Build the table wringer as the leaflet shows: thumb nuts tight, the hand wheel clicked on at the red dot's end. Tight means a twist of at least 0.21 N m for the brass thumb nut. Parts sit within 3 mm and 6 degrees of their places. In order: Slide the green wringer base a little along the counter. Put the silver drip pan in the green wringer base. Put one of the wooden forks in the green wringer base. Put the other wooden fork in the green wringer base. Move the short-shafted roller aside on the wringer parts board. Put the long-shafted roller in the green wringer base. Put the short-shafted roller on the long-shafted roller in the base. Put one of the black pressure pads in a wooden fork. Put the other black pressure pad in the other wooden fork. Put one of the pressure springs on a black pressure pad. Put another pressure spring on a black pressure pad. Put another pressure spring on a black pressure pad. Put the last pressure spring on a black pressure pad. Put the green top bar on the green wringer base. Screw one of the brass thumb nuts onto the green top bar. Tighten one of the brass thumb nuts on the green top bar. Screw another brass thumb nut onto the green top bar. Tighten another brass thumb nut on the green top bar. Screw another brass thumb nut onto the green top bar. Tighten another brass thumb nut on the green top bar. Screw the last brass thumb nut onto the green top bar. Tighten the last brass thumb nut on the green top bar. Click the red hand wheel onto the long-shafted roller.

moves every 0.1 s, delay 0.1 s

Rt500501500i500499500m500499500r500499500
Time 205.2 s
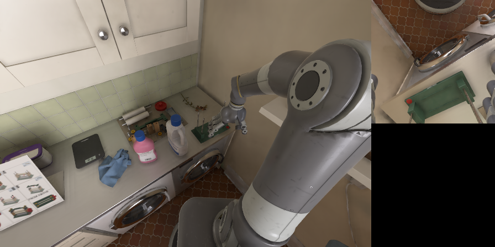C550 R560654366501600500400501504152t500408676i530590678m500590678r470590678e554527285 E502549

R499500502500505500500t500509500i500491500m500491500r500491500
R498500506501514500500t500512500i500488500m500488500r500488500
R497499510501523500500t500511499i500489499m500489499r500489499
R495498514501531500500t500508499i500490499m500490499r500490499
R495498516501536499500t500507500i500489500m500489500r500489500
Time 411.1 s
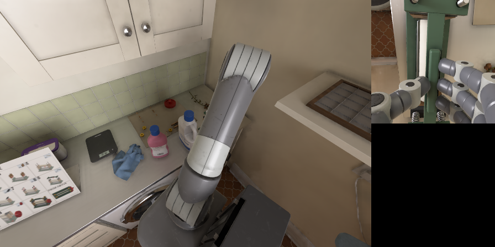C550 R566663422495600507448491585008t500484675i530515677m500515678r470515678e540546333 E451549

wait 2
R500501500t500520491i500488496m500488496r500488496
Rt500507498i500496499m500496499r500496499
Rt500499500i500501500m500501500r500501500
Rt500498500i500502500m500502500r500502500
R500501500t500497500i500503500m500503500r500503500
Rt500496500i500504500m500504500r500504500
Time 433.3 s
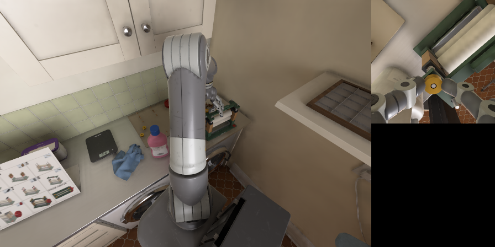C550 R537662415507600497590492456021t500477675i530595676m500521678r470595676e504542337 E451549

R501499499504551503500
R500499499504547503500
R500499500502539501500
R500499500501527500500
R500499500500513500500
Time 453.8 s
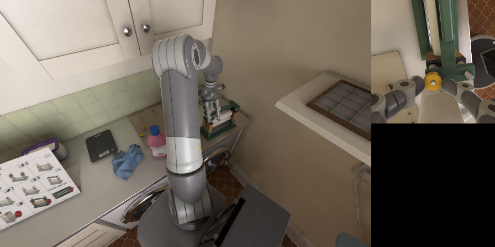C550 R537660415501600499546499411024t500475676i530595676m500522678r470597676e501542336 E451549

R500500499500451500500i500513493m500505500r500513493
R500500499500450500500i500517491r500520488
R500500500499450500500i500517490r500520487
R500500500499450500500i500516489r500514489
R500500500500450501500i500513490r500506495
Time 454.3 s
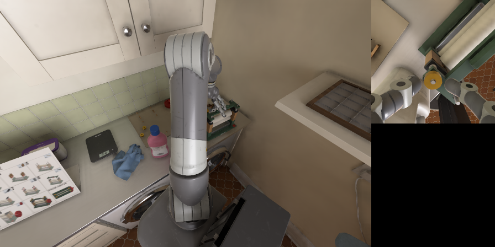C550 R537660415502600500599498487033t500471676i530612667m500527678r470617664e509540333 E451549

R500500499500450501500i500509492r500505496
R500499499500450500500i500505496
R499499499500450500500r500505496
R500500499500450500500i500501499r500503497
R501500500500450500500r500502498e517499496
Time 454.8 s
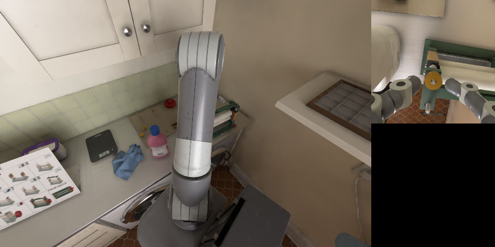C550 R538660414501600501566499575033t500471676i530625657m500527678r470623658e515538330 E451549

R501500500500450500500i500501499
R501500500500450501500i500504496r500504496
R500500499499450500500
R500500500500450500500
R500500500500450500500i500503498
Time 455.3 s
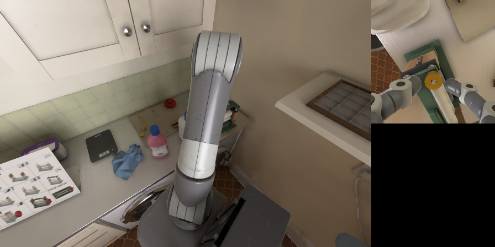C550 R539660414500600501474499597033t500471676i530622659m500527678r470622659e523538329 E451549

R501500500500451500500
R500501501500458500500
R500503501499467500500
R500504500499477500500
R499504500500486500500
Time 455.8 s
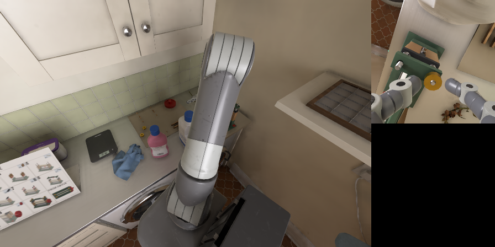C550 R539661415499600500413499550033t500471676i530624657m500527678r470622659e529540329 E451549

R500502499500493500500
R500501499500497500500
hold
hold
hold
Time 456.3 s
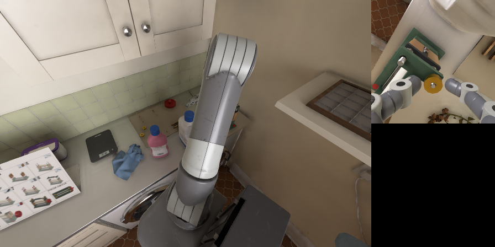C550 R539662415499600500408499540033t500471676i530625657m500527678r470622659e529540329 E451549

R500499500500501500500t500508500m500494499r500503497
R500499500500503500500t500510500
R500500500500505500500t500505500m500494500
R499500500500509500500t500499500m500495500r500503497
R499500500500517500500t500503498i500499501m500495498r500502498
R500500500500526500500t500508497i500493506m500490496r500499501
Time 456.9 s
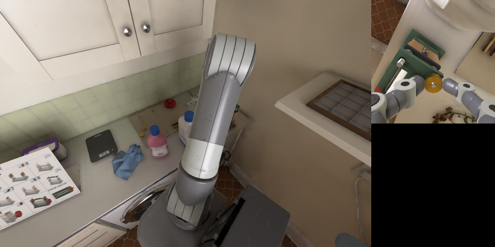C550 R539661415499600500414499551024t500475676i530625657m500522678r470621660e528540330 E451549

R500500500500538500500t500512496m500486494r500495504
R500500500501547500500i500492506r500493505e491498499
R500499500501550500500i500492506m500486495r500492506
R500499500501550500500i500492506r500492506
R500500500503548500500i500492505r500492505
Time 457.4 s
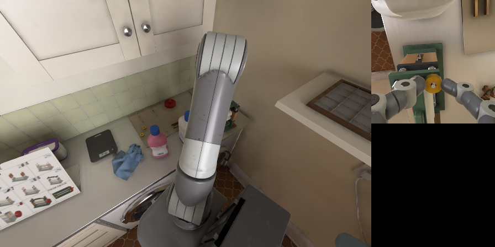C550 R538661414499600501478499598021t500477675i530614665m500521677r470613667e522538330 E451549

R500500499505547499500i500492505r500495503
R500500499504546499500i500492505
R499500500503544499500i500492505m500485495r500495502
R499500500502545498500i500492504r500495503
R500500500501547498500i500494503r500494503
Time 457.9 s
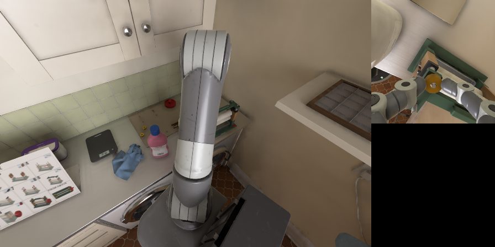C550 R538662414505600506562492578021t500478675i530602673m500522678r470603672e512537329 E451549

R500501500501548499500i500495502r500494503
R500500500500549500500e488505509
R501500500500550500500
R501501500500551500500i500498501m500484494r500497501
R501500500500551500500
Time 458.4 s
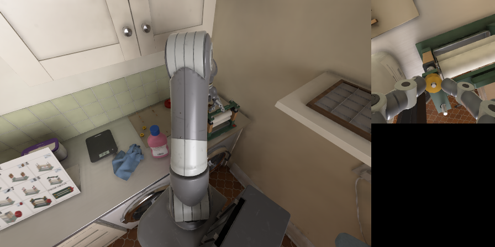C550 R537662414509600500599491494020t500478675i530596676m500522678r470597675e505541334 E451549

R501500499501550502500
R501500499502550503500
R501499498503551503500
R501499498504547503500
R500500498503539501500e495501500
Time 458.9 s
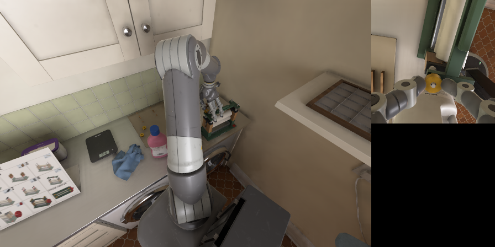C550 R537662415502600498551497414021t500477675i530594676m500521678r470595676e500543338 E451549

R500500499501528500500
R500500499500513500500
hold
hold
R499498499500498500500t500506498m500492497
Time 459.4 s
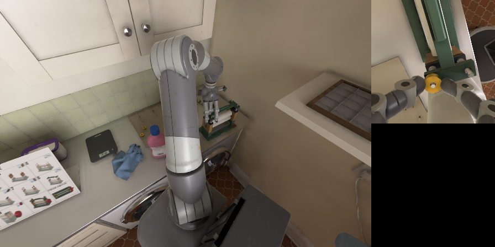C550 R538662415501600499519499402020t500477676i530594676m500521678r470595676e498544338 E451549

R499497499500495500500t500501500m500499500
R499496499500486500500t500499500m500501500
R499495499500476500500t500498500m500503500
R499497500500464501500t500496500m500504500
R500498500499454500500m500504500
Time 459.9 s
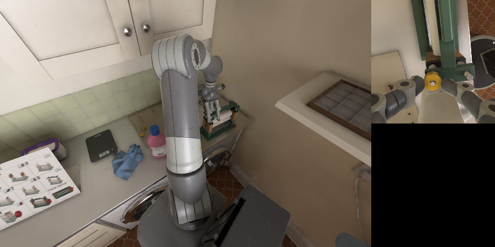C550 R537660415501600499546499411024t500475676i530594676m500523678r470595676e501542336 E451549

R501499500500450500500t500497500i500510495r500510495
R500500500500450500500t500498500i500517491m500502500r500517491
R500500499500450500500i500520488r500517490
R500500499500450500500t500499500i500516489r500516489
R500500499500450501500i500513490r500514490
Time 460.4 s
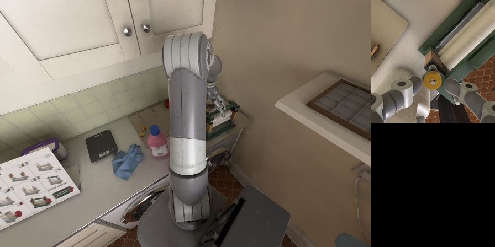C550 R537660414502600500599498487032t500472676i530612667m500526678r470611667e508539333 E451549

R500499500500450501500i500509493r500510492e517496495
R500499500500450500500i500506495r500506495
R500500500500450500500
R500500500500450500500
R500500500500450500500i500501499
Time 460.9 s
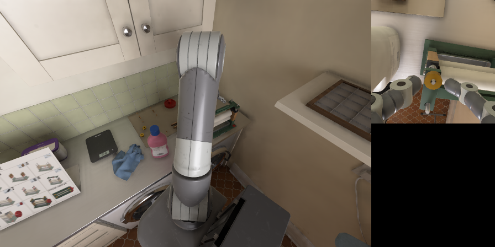C550 R538660414501600501566499575032t500471676i530624658m500527678r470624657e516538331 E451549

R501500499499450500500
R500500499499450500500
R500500500500450500500
R501500500500450500500
R501499500500450500500e516502498
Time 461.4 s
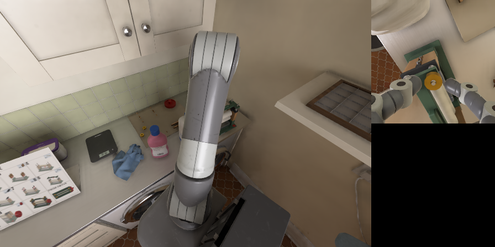C550 R539660414500600501474499597032t500471676i530624657m500527678r470624657e522538329 E451549

R500500500500451501500
R501501500500458501500
R500503500500467500500
R500504500500477500500
R499503500500486500500
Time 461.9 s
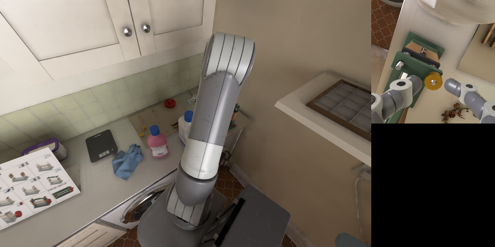C550 R539661415499600500413499549032t500471676i530624657m500527678r470624657e529539329 E451549

R500502500500493500500
R500501500500497500500
hold
hold
R500500500500501500500t500505500m500496500
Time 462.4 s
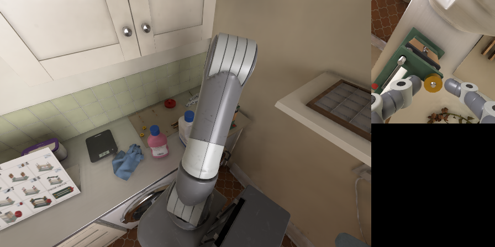C550 R539661415499600500408499540032t500471676i530624657m500527678r470624657e529540329 E451549

R500500500500503500500t500506500m500490500
R500500500500506500500m500494500
R500500500500509500500t500506500m500501500
R500500500500517500500t500503499m500496499
R500500500500526500500t500506497i500496504m500489496r500496504
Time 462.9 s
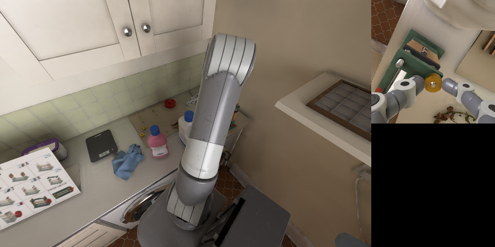C550 R539662415499600500417499555023t500477676i530624657m500523678r470624657e528539330 E451549

R499500499500537500500t500509496i500493506m500482494r500493506
R499500499500547500500t500510496i500493506m500482493r500493506
R499500499500550500500i500492506m500483494r500492506
R499500499501550500500i500492506r500492506
R499500499503549500500i500492506r500492506
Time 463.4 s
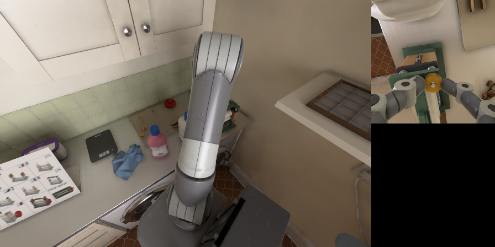C550 R538662414500600502488498599021t500477675i530614665m500521678r470614666e521538330 E451549

R499500499504547499500i500492505r500492505e488495494
R499500499504545499500i500492505r500493505
R499500499504544499500i500492505r500494503
R499500500502545498500i500492505r500496502
R499500500501547499500r500499500
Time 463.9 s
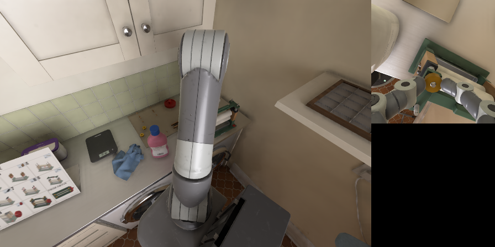C550 R538662414506600506569492572020t500477675i530602673m500521678r470603673e513537329 E451549

R500500500500548499500i500497501r500496502
R500500500500550500500
R500500501500551500500i500499500r500495502
R500500500500550499500i500497501r500496502
R501500500500550500500i500496502r500496501
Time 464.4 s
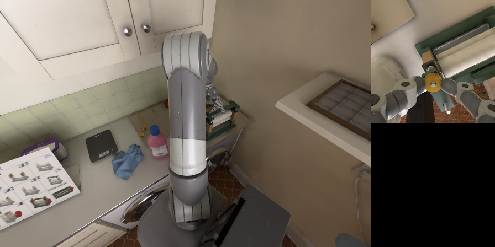C550 R537662414509600499598491485020t500477675i530598675m500521678r470598675e503541335 E451549

R501500500501551502500r500496501e494507509
R501499500502551503500
R501499499504551503500
R501499500504547502500
R500500500502540501500
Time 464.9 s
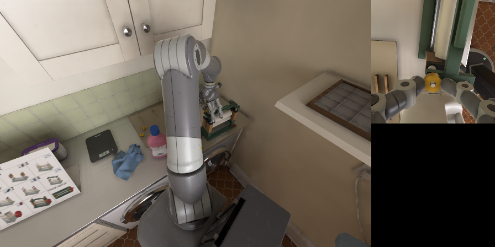C550 R537661415502600498544498410021t500476676i530595676m500521678r470594676e499543338 E451549

R500500500501528501500
R500501500500513500500
hold
Rt500507498i500501499m500490497r500502500
Rt500504499i500507496m500494498r500507497
R501501500500498500500t500502500i500504498m500497499r500504498
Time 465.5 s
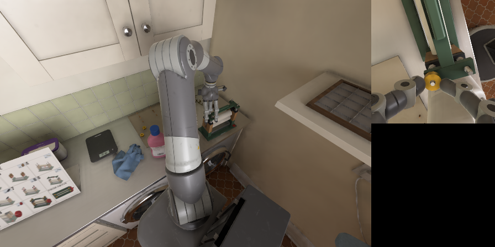C550 R537661416501600499519499402020t500477675i530595676m500520678r470596676e497544339 E451549

R501500500500497500500t500501500i500499501m500499500r500498501
R501499500500491500500t500499500i500496502m500501500r500495502
R501497500500482500500t500498500i500496502m500502500
R501497500500475500500t500496499m500503499
R500497500500471500500m500503500
